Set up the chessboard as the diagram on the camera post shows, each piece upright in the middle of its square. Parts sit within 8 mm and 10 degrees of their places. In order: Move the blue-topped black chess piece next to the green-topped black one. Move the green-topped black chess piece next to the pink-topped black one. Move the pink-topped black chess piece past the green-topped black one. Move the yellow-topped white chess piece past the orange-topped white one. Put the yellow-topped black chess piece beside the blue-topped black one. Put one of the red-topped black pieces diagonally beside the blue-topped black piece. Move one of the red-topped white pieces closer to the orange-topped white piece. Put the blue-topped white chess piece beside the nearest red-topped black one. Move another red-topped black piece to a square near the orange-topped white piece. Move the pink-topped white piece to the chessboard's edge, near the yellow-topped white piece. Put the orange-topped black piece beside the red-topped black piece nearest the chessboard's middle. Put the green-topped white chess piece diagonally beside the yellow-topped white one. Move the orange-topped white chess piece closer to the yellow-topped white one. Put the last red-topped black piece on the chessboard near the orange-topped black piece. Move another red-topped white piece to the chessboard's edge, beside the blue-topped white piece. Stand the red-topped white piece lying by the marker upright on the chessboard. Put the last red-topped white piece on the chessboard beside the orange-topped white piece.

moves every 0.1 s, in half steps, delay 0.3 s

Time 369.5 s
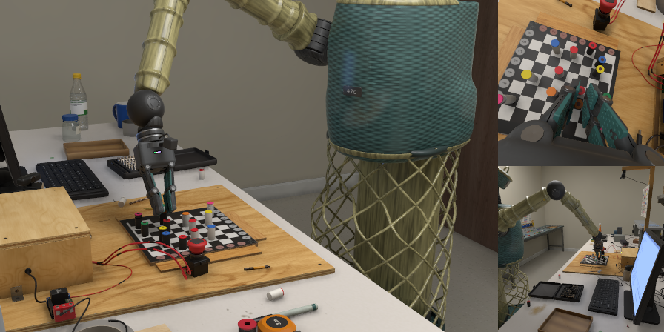C518 R452629580523586455411500455016e459497690

R502500499500500500500
hold
R498498501
R500492500
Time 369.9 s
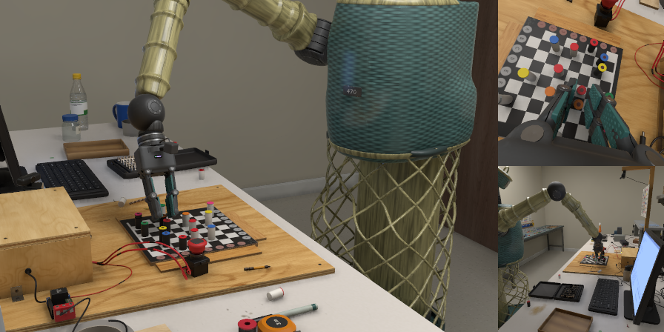C518 R453631579522587455411500455022e459497689

R502486499
R501480502
R500474503500500500503
R498468515500496500500e494480524
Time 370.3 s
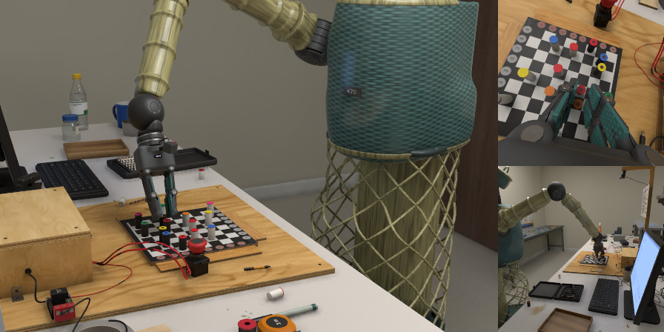C518 R452630579522587455411500455022e459496690

R495470531500492500500
R491484556500488500500
R489500573500484500500
R491508563500486500500
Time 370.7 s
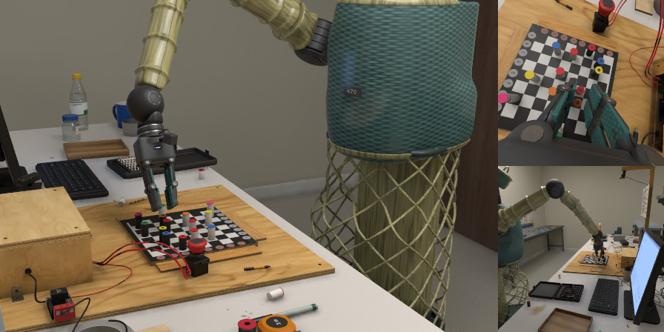C518 R452624582523587456411500453025e458492694

R494510542502490499500
R497508518
R500504506
R500500503
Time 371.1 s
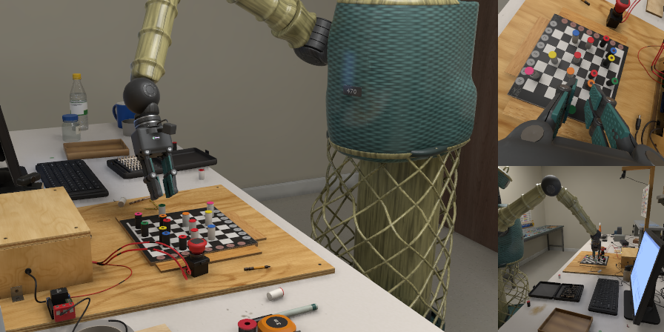C518 R450624595527586458416499445025e452491705

hold
hold
hold
R503500497
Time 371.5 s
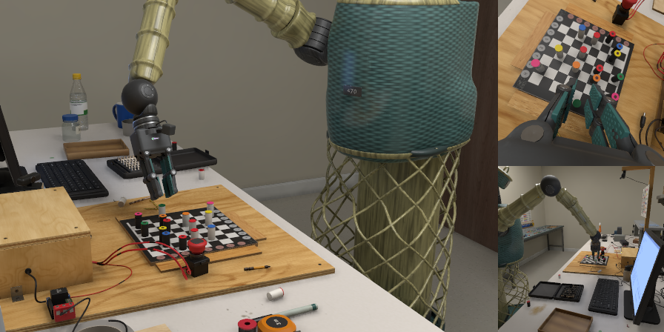C518 R449624597528587459417500444025e452491705

R503502497
hold
hold
hold
